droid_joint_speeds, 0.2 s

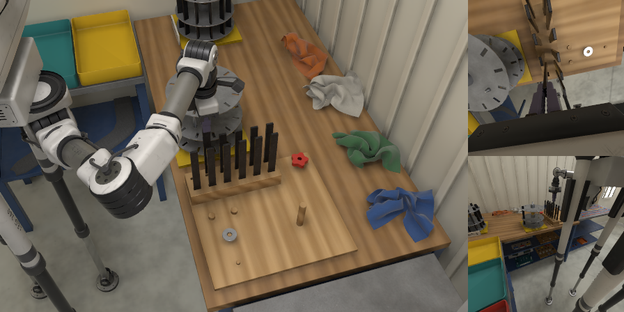R joints 59 106 -74 126 -68 93 58, 602 49 1082, 0 0 -100, 21 -98 0, 5. Torso joints 687. Base. Camera 616 -812 1987, 4 64 -77, 100 -7 0

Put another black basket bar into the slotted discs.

[-0.02, 0.32, 0.39, -0.25, 0.47, 0.20, 0.35, 1.00, 0.000, 0.000, 0.000, 0.00]
